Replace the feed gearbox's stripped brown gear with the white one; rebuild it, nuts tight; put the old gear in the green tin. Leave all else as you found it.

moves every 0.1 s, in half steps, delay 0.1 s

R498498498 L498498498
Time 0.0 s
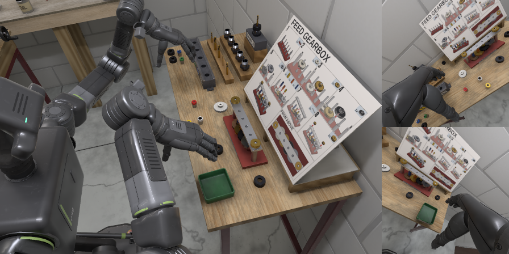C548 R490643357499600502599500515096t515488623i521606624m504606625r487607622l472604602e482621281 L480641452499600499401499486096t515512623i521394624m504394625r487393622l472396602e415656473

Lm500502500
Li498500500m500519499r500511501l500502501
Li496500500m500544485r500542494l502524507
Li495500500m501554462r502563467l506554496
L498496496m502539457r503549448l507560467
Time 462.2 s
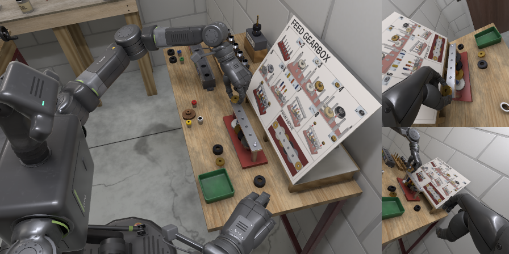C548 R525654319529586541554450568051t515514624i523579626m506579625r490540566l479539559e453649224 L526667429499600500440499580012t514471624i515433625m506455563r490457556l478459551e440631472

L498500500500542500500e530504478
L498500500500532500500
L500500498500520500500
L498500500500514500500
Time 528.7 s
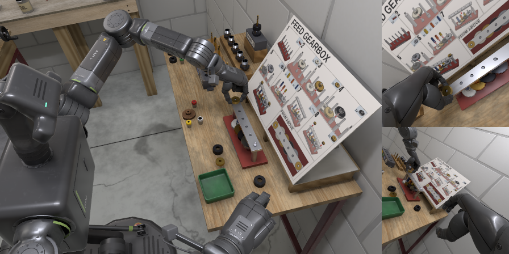C548 R525654319529586541554450568051t515514624i523579626m506579625r490540566l479539559e454650224 L528668429499600499401499486011t518471624i518434626m507455563r490457556l478458551e435617470

L498498500500500500500
hold
hold
hold
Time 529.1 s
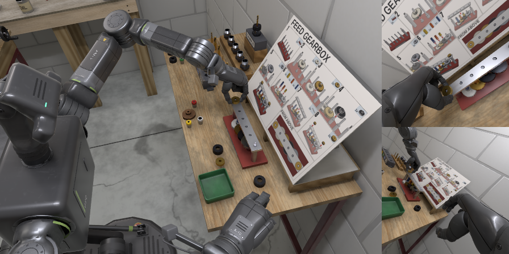C548 R525654319529586541554450568051t515514624i523579626m506579625r490540566l479539559e454650224 L528668429499600499401499486011t518471624i518434626m507455563r490457556l478458551e435617470

hold
Lt497482495i501519494
Lt499495499i500506499
Lt500501500i500499500
Lt500501500i501499500
Lt500501500i501498500
L498498500t500502500i501498500
Lt499507500i500494500m500501502r500501502l500501501
Lt498509500i499493500m500501506r500502504
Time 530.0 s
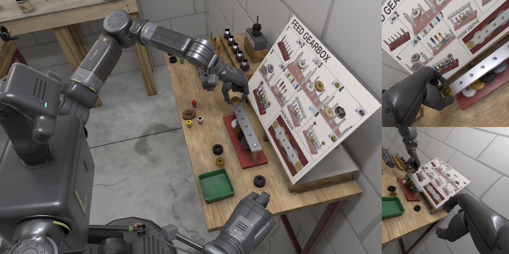C548 R525654319529586541554450568051t515514624i523579626m506579625r490540566l479539559e454650224 L528668429499600499401499486017t518475625i518430626m507455563r490457556l478458551e435617470

Lt498506499i498496499r500503505l501502505
Lm500500506r500501506
Lt499500500m499500506r500501504
Li499499500r500500504l500500502
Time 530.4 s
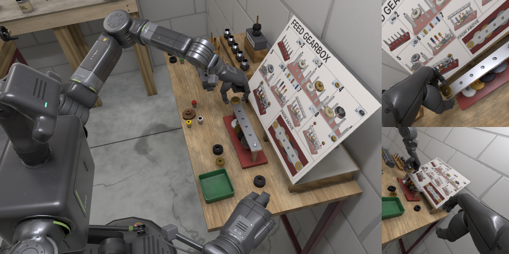C548 R525654319529586541554450568051t515514624i523579626m506579625r490540566l479539559e454650224 L528668429499600499401499486026t516482624i516425625m507456569r490460561l479461555e435617470

Lt499500500l500500502
Lm500500501
L498496500r500500501l500500502
hold
hold
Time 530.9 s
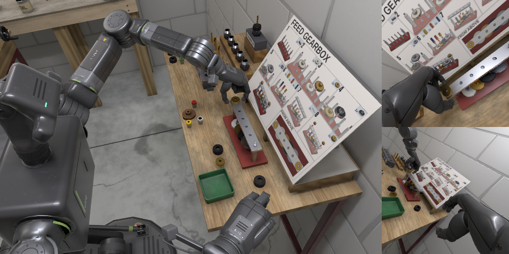C548 R525654319529586541554450568051t515514624i523579626m506579625r490540566l479539559e454650224 L528668429499600499401499486026t515482624i515424625m506456574r490460566l479461559e435617470

L498496500
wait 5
L498498498
hold
hold
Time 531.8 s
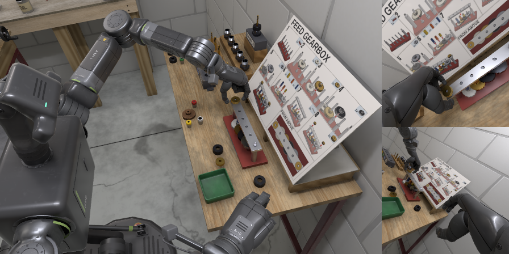C548 R525654319529586541554450568051t515514624i523579626m506579625r490540566l479539559e454650224 L528667429499600499401499486026t515482624i515424625m506456574r490460566l479461559e435617470

hold
L498490500t500497500i500502500
L496484500t501489499i501510499m500500499r500500498l500500499
L496480500t500498500i500502500m500500501r499500500l500500501
L496480498t500502500m500500501r500500501l500500501
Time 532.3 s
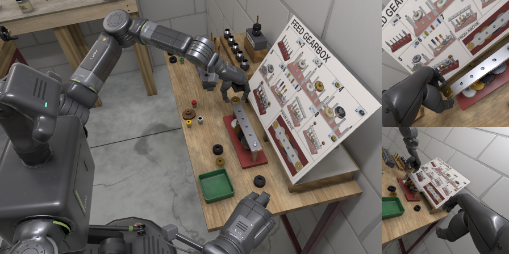C548 R525654319529586541554450568051t515514624i523579626m506579625r490540566l479539559e454650224 L528666428499600499401499486021t515478624i516428625m506456574r490460565l479461559e435616470

L496474494
L493470487
L485478465
L476490446e509480483
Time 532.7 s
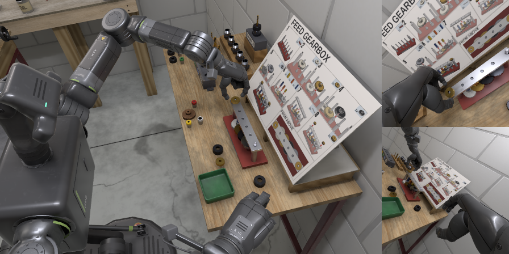C548 R525654319529586541554450568051t515514624i523579626m506579625r490540566l479539559e454650224 L527661427499600499401499486023t515480624i515427625m506456574r490460566l479461560e435615469

L473502434e512478479
L470506430
L470508430
L470506430
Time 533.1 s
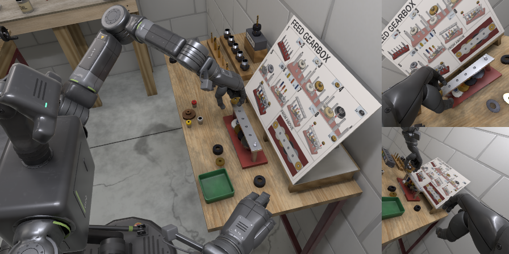C548 R525654319529586541554450568051t515514624i523579626m506579625r490540566l479539559e454650224 L523661414499600499401499486023t515480624i515427625m506456574r490460566l479461560e437610465

L472506430
L472506428e525478462
L472510430e525476460
L473514434
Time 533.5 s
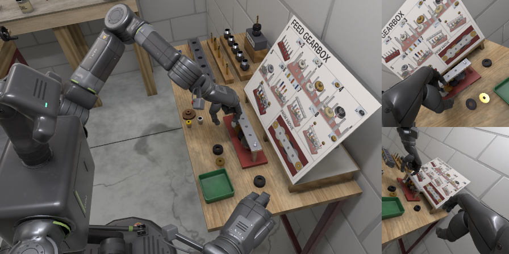C548 R525654319529586541554450568051t515514624i523579626m506579625r490540566l479539559e454650224 L517663398499600499401499486023t515480624i515427625m506456574r490460566l479461560e442607459

L475530444
L478552456
L485560467
L488560477e526514478
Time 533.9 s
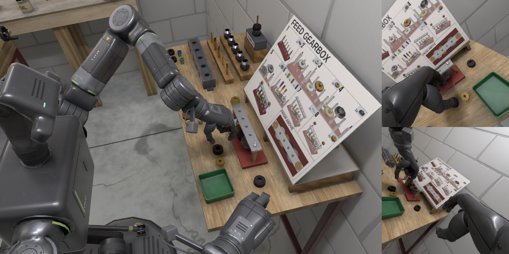C548 R525654319529586541554450568051t515514624i523579626m506579625r490540566l479539559e454650224 L513670385499600499401499486023t515480624i515427625m506456574r490460566l479461560e449605452

L493550489
L496542496
L498528500
L498518502
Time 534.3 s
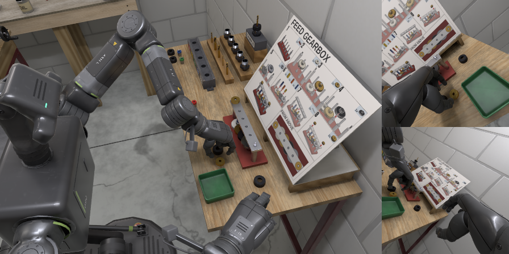C548 R525654319529586541554450568051t515514624i523579626m506579625r490540566l479539559e454650224 L512681382499600499401499486023t515480624i515427625m506456574r490460566l479461560e453609449

L498508502500498500500
hold
hold
hold
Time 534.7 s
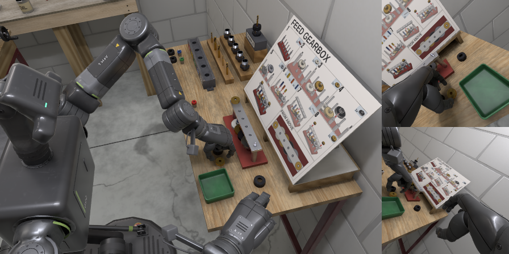C548 R525654319529586541554450568051t515514624i523579626m506579625r490540566l479539559e454650224 L512684382499600499401499486023t515480624i515427625m506456574r490460566l479461560e454610449

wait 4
L498504502
L496512502
L496520504
L496522504
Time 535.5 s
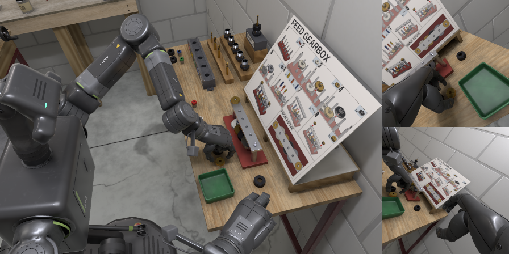C548 R525654319529586541554450568051t515514624i523579626m506579625r490540566l479539559e454650224 L512686382499600499401499486023t515480624i515427625m506456574r490460566l479461560e455611449

L496520502
L496516500
hold
L498502502
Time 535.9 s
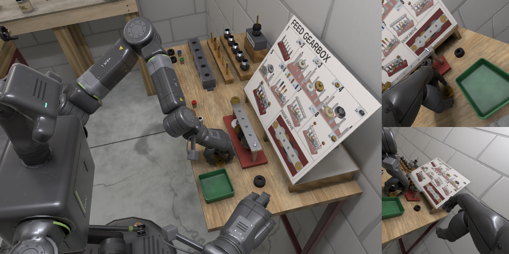C548 R525654319529586541554450568051t515514624i523579626m506579625r490540566l479539559e454650224 L511691382499600499401499486023t515480624i515427625m506456574r490460566l479461560e456614449

L498498502
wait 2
L498498500t500496500i500504500
L498498498
Lt500496500i500504500
Lt500497500i500504500
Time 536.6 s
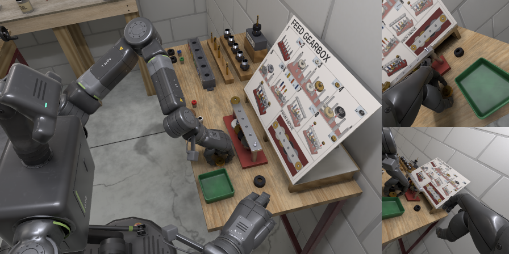C548 R525654319529586541554450568051t515514624i523579626m506579625r490540566l479539559e454650224 L511691382499600499401499486019t515477624i516430625m506456574r490460566l479461560e457614449

Lt500497500i500504500
Lt499497500i499504500
L498498502t499496500i499500500
Lt500497499i500504499m500500499r500500499l500500499
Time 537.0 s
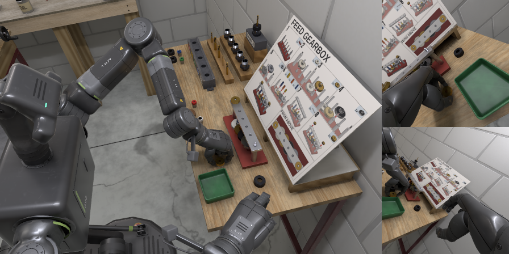C548 R525654319529586541554450568051t515514624i523579626m506579625r490540566l479539559e454650224 L511691382499600499401499486015t515474624i515432626m506456574r490460566l479461560e457614449

Lt501494499i501508498m500500497r500500497l500500497
Lt501492498i502511497l501500497
Lt501491498m500500497r500500497l501499497
Lt501489498i501510498m500500497r500500497l501499498
Lm500500497l500500498
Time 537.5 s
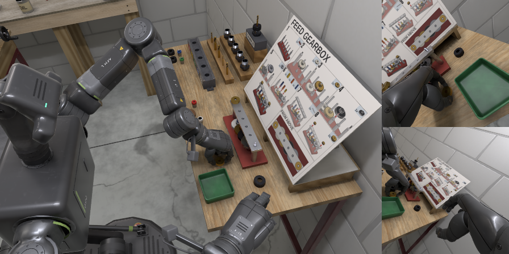C548 R525654319529586541554450568051t515514624i523579626m506579625r490540566l479539559e454650224 L511691382499600499401499486013t515473624i516434625m506456571r490460563l479460557e457614449

L498494500m500500497r500500497l500500498
L498490502m500500497l500500498
L498486502m500500497r500500497l500499498
L498484502e494488498
